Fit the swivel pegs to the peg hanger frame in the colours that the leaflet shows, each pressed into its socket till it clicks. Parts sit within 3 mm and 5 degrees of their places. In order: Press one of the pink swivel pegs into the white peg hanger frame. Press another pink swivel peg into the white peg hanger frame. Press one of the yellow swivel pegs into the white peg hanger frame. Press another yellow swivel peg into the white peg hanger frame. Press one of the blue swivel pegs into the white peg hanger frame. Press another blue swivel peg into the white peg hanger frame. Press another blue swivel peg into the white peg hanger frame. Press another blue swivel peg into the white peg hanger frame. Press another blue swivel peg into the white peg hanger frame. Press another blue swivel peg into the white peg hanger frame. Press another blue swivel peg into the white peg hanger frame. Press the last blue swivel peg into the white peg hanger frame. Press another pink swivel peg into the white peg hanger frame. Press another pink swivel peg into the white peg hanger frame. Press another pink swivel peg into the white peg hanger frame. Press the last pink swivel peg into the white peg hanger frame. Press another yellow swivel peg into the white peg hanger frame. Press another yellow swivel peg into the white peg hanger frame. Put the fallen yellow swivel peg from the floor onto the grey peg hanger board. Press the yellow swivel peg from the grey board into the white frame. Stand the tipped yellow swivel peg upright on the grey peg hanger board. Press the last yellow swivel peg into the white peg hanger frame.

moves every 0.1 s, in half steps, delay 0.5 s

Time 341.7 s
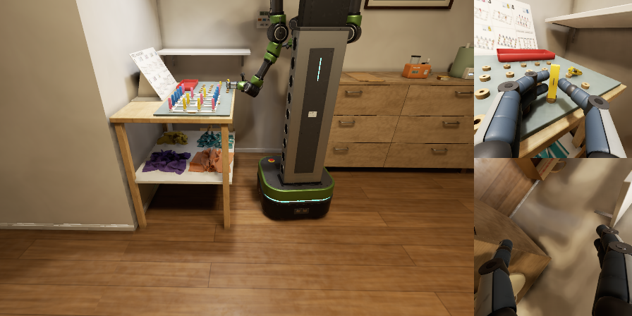C529 R583554728464573558434436539126t500425646i512574647m488574647e660515651 L485593687417501556556498583014t500516646i512486647m488485647e556514649

hold
hold
hold
L502496499
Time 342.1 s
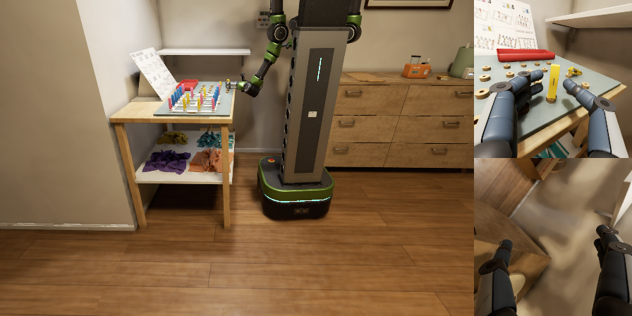C529 R583554728464573558434436539126t500425646i512574647m488574647e660515651 L485593687417501556556498583032t500525646i512476647m488476647e556514649

L502490499
L502478499
L502464499
L500444500
L497426502501500502500
L497426507496506505500
L500440514488516511500
L505458521479526515500
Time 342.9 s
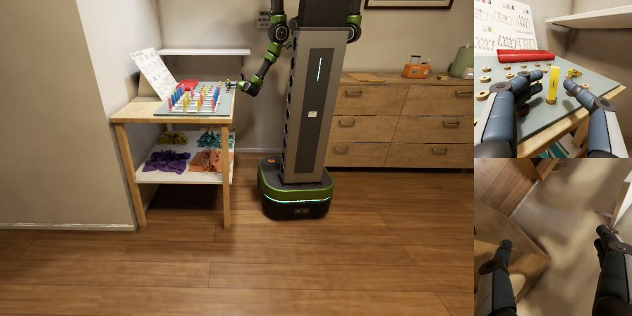C529 R583554728464573558434436539126t500425646i512574647m488574647e660515651 L485591688417501556556498583032t500525646i512476647m488476647e560514650

L507470524474530518500
L509478523471532518500
L509484520471534518500
L512488518468534517500
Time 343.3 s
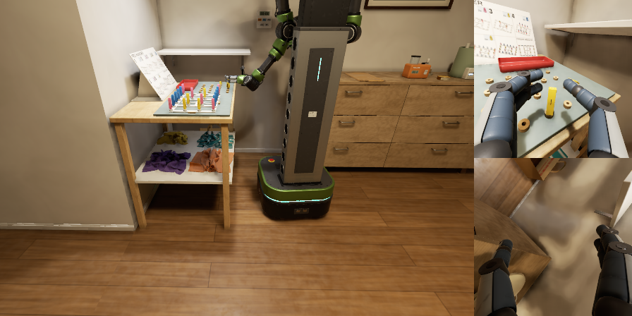C529 R583554728464573558434436539126t500425646i512574647m488574647e660515651 L484582688417501556556499583032t500525646i512476647m488476647e569511652

L513490515468534517500
L516492513468534517500
L515496511468534517500
L515498507468534517500
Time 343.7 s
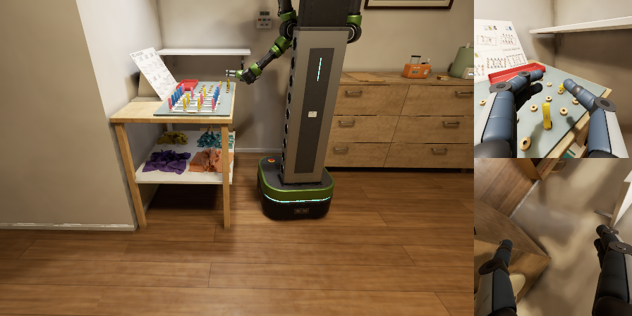C529 R583554728464573558434436539126t500425646i512574647m488574647e660515651 L485576692427503568568515572032t500525646i512476647m488476647e573510652

L515500504469534514500
L516502501469532514500
L513506498467532515500
L512506496467532515500
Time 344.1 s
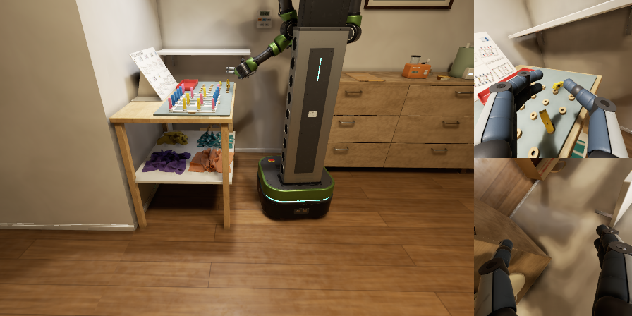C529 R583554728464573558434436539126t500425646i512574647m488574647e660515651 L488575695441510580578534553032t500525646i512476647m488476647e574510651

L511508495467534515500
L512508492467534515500
L509508489467534515500
L508508487467532515500
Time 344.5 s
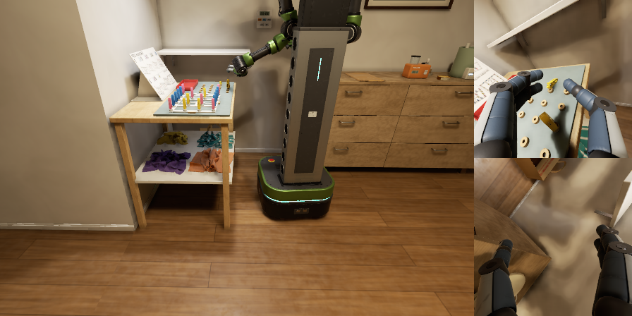C529 R583554728464573558434436539126t500425646i512574647m488574647e660515651 L491575697457522588582550528032t500525646i512476647m488476647e574510649

L504508485469532514500
L504510485469532514500
L501510484469534514500
L500510483466534514500
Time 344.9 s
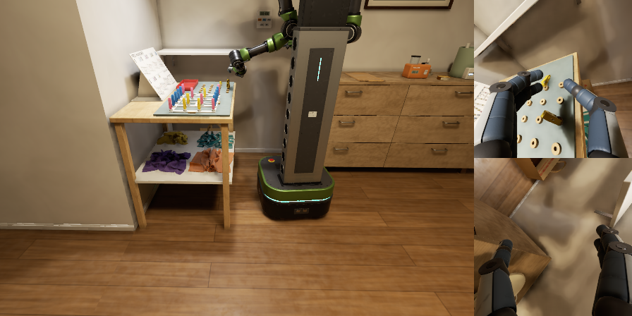C529 R583554728464573558434436539126t500425646i512574647m488574647e660515651 L493577696471536589580560501032t500525646i512476647m488476647e573510647

L499508481466534514500
L496506481467534515500
L495506482469534514500
L492504481469534514500
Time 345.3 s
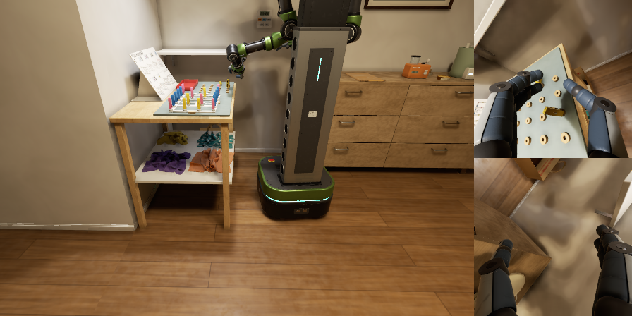C529 R583554728464573558434436539126t500425646i512574647m488574647e660515651 L494579694484550585572565476032t500525646i512476647m488476647e571511644

L490504482469534514500
L486502483467534515500
L485500486467534515500
L484498487469534514500
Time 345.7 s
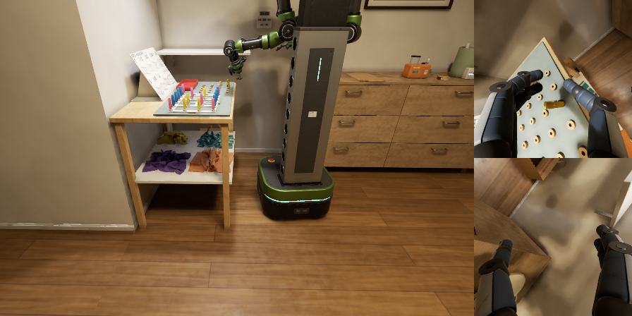C529 R583554728464573558434436539126t500425646i512574647m488574647e660515651 L494581691495564576560563451032t500525646i512476647m488476647e568512642

L482496488469534514500
L480496492469534514500
L481494494469534514500
L479490498469534514500
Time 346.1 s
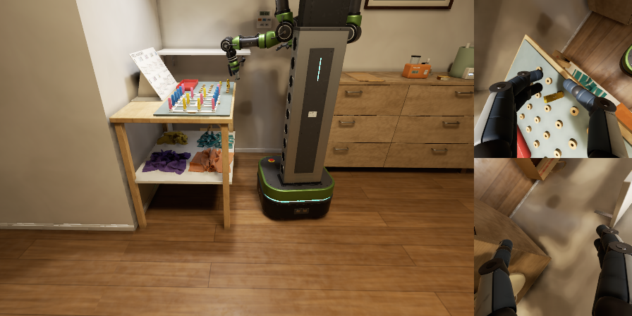C529 R583554728464573558434436539126t500425646i512574647m488574647e660515651 L493582688503577564543556429032t500525646i512476647m488476647e564513640

L477488501469534514500
L476484504469534514500
L477482509467534515500
L476480511468534517500
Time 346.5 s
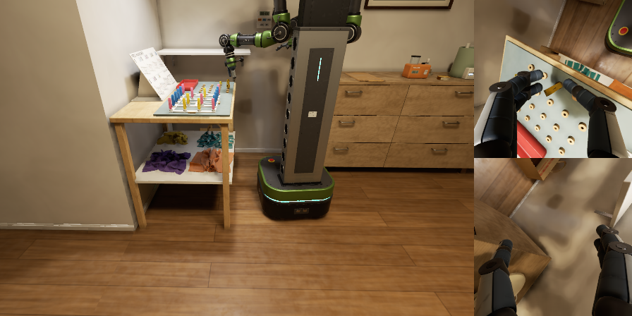C529 R583554728464573558434436539126t500425646i512574647m488574647e660515651 L490582686507587550526546415032t500525646i512476647m488476647e560513639

L478478518468534517500
L483492517475528513500
L491518511
L497542502
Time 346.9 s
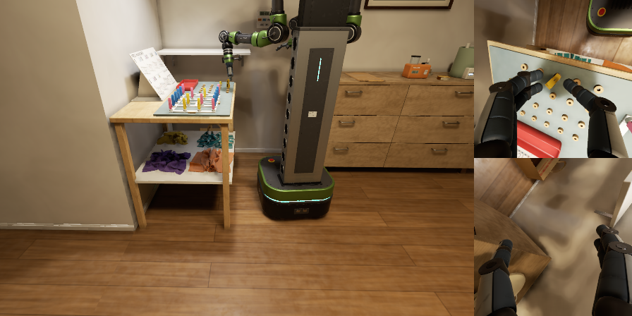C529 R583554728464573558434436539126t500425646i512574647m488574647e660515651 L486580686507595529502529404032t500525646i512476647m488476647e553515640

L499554498
L500552500
L502542499501500502500
L502530499
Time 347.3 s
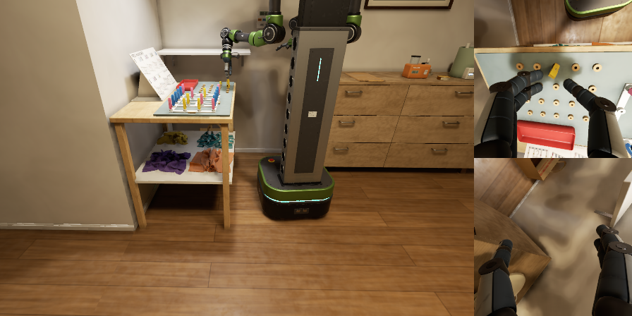C529 R583554728464573558434436539126t500425646i512574647m488574647e660515651 L482578688503599512483512402032t500525646i512476647m488476647e548515642

L502518499
hold
hold
hold
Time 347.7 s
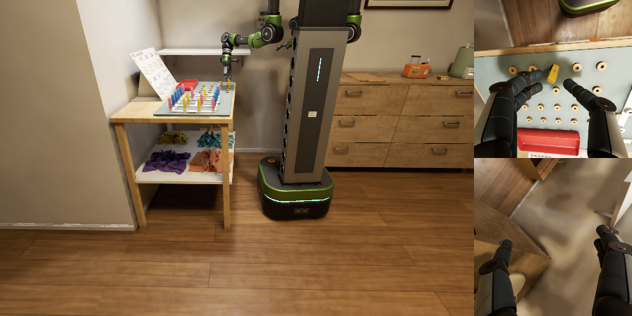C529 R583554728464573558434436539126t500425646i512574647m488574647e660515651 L482586688503599510482511402032t500525646i512476647m488476647e547515643

hold
L500498500500504500500
L498498501500508500500
hold
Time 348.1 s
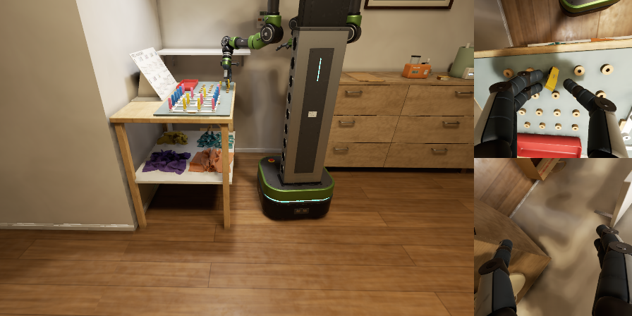C529 R583554728464573558434436539126t500425646i512574647m488574647e660515651 L482590688502599510481511402032t500525646i512476647m488476647e547515643

hold
hold
hold
L500500500t500494500i500506500m500506500
hold
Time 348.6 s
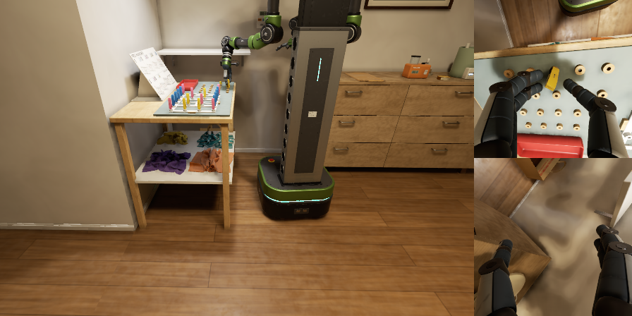C529 R583554728464573558434436539126t500425646i512574647m488574647e660515651 L481590689502599510478511403032t500525646i512476647m488476647e547515643

Lt500494500i500506500
Lt500494500i500506500m500506500
Lt500494500i500506500m500506500
L502498499t500494500i500506500m500506500
Lt500494500i500506500m500506500
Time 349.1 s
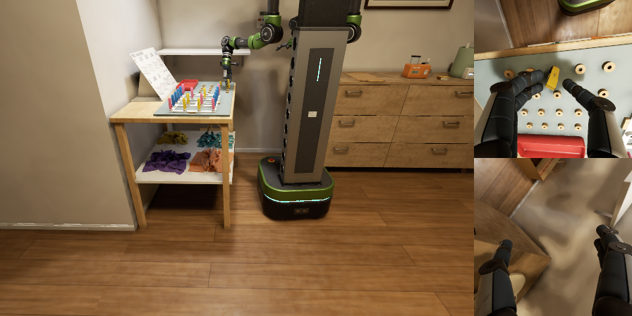C529 R583554728464573558434436539126t500425646i512574647m488574647e660515651 L481590689503599510478511403024t500521646i512480647m488480647e547515644

Lt500494500i500506500m500506500
L502496499t500500499i500501499m500506499
L502492499m500506499
L501480497500502500500t500492497i500508497m500503498
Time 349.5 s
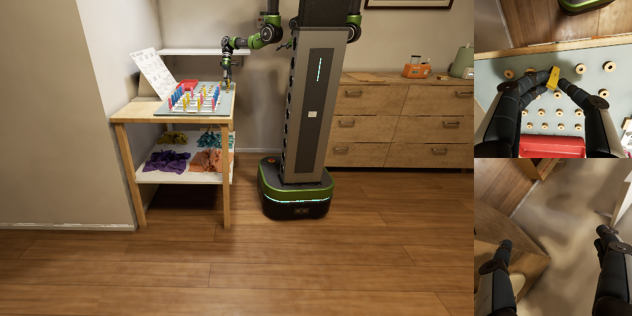C529 R583554728464573558434436539126t500425646i512574647m488574647e660515651 L481590689503599510478511403010t500514646i512487647m488487647e547515644

L495466493500504500500t500486495i500512496m500506497
L482450481500510500500t500482493i500515495m500508496
L465440466500518500500t500485493i500517493
L443448445500530500500t500487494i500519492
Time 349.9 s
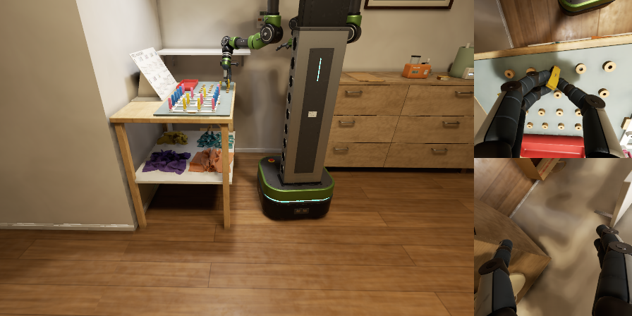C529 R583554728464573558434436539126t500425646i512574647m488574647e660515651 L481589689503599510478511403006t500513646i512487647m488493646e547515644

L424466428499540498500m500504498
L412482418499546498500
L407492414499548498500
L405496412500548500500
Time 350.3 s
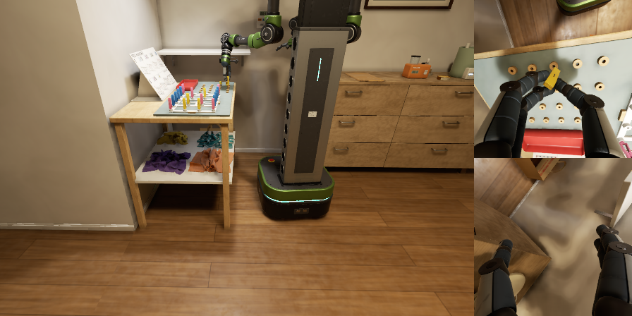C529 R583554728464573558434436539126t500425646i512574647m488574647e660515651 L479583687503599510473511404000t500508645i512486648m488498644e548515643

L405498412500548500500
L407498411500548500500
L405498412498550501500
L407500411498550501500
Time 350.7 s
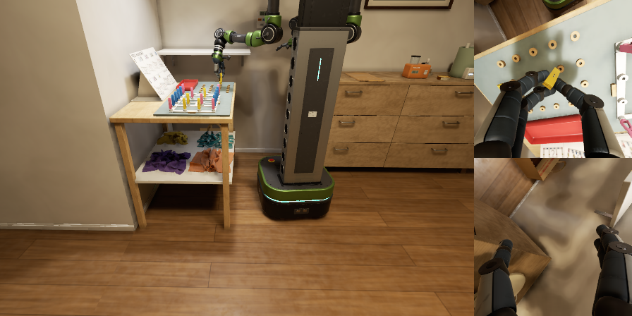C529 R583554728464573558434436539126t500425646i512574647m488574647e660515651 L465578675507599509451512413000t500508645i512486648m488498644e546515645

L407502414498548501500
L414508418500544500500t500489495i500520491m500503499
L425514430500538500500
L449520450501528502500
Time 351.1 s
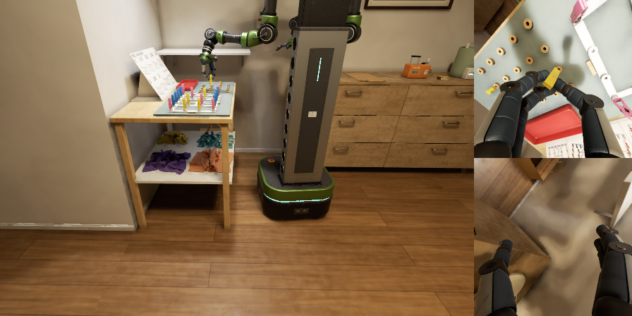C529 R583554728464573558434436539126t500425646i512574647m488574647e660515651 L450578661511599508430513430000t500508645i512486648m488499644e540515647

L470520470499516503500
L490516485
hold
hold
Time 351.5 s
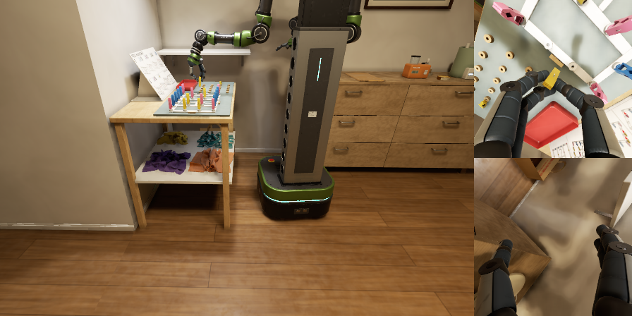C529 R583554728464573558434436539126t500425646i512574647m488574647e660515651 L436580647514599504414514450000t500508645i512487648m488499644e529514648

hold
hold
L497504502498496489500
L492510503496492483500
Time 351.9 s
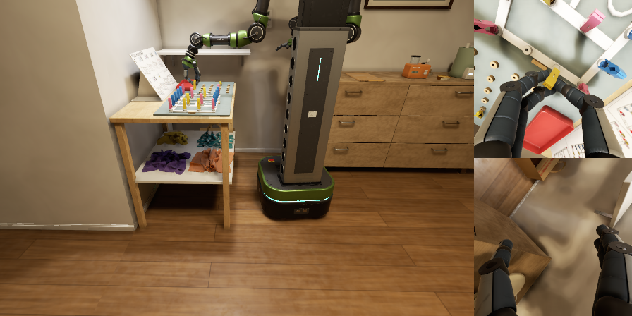C529 R583554728464573558434436539126t500425646i512574647m488574647e660515650 L432582644513599503411513456000t500508645i512487648m488499644e526514647

L492514503496492483500
L498516501
L501516502i500521490
L503518501
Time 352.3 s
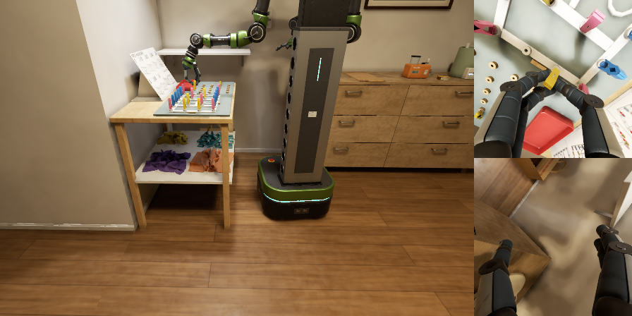C529 R583554728464573558434436539126t500425646i512574647m488574647e660515651 L432583644513599503411513456000t500508645i512487648m488499644e526514647

L503524498
L503528498i500519491
L503524498
hold
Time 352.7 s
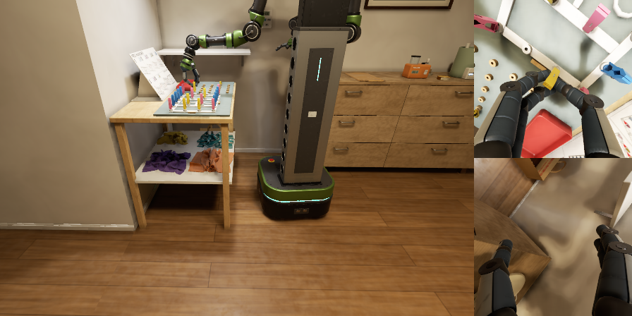C529 R583554728464573558434436539126t500425646i512574647m488574647e660515651 L430585644521598502414519453000t500508645i512487648m488499644e519512648

hold
hold
L504508499t500493497i500515495m500502499
L504504499t500498499i500505498m500501499
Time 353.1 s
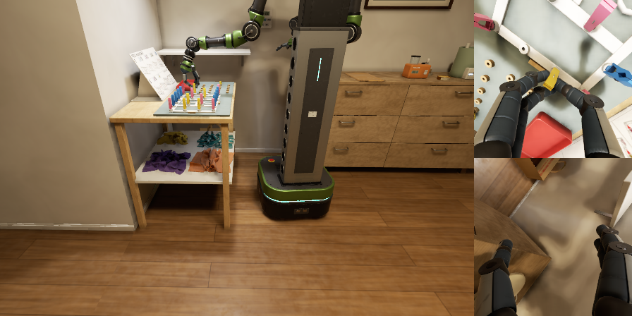C529 R583554728464573558434436539126t500425646i512574647m488574647e660515650 L431588644521598502414519453000t500508644i512487647m488499644e518512648

L503502498t500501500i500499500m500499500
L503498498t500502500i500498500m500498500
L503484498t500503500i500497500m500496500
L503468498t500504500i500497500m500495501
L502446499t500513501i500489499m500482502
L502428499t500513501m500480502
